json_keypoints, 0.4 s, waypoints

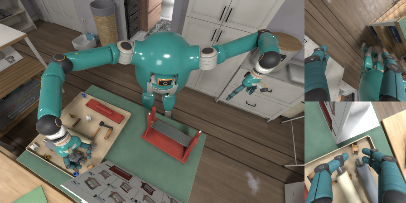R 621 -345 95, 25 28 -93, 73 -68 0, 32, tips 0 -25 145, 12 24 146, -12 24 146. L 240 420 182, 0 0 -100, 42 -91 0, 126, tips 0 75 145, 12 -74 147, -12 -74 147. Base. Camera 767 -62 782, -59 0 -81, -6 100 5
{"right": {"points": [590.0, -378.0, 206.2, 601.4, -327.2, 95.0, 639.7, -362.7, 94.9], "thumb": [0.0, -25.2, 145.4], "index": [11.5, 24.2, 146.3], "middle": [-11.5, 24.1, 146.3]}, "left": {"points": [239.8, 420.3, 302.0, 270.8, 353.9, 182.2, 208.9, 486.2, 181.9], "thumb": [0.0, 75.1, 145.4], "index": [11.5, -74.1, 146.5], "middle": [-11.5, -74.1, 146.5]}, "base": [0.0, 0.0, 0.000]}

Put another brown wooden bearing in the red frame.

{"right": {"points": [604.0, -365.0, 139.1, 614.0, -313.7, 27.8, 653.6, -349.1, 27.8], "thumb": [0.0, -24.9, 145.5], "index": [11.5, 24.3, 146.2], "middle": [-11.5, 25.1, 146.6]}, "left": {"points": [239.9, 420.4, 302.0, 270.9, 353.9, 182.2, 209.0, 486.3, 181.9]}, "base": [0.1, 0.0, 0.000]}
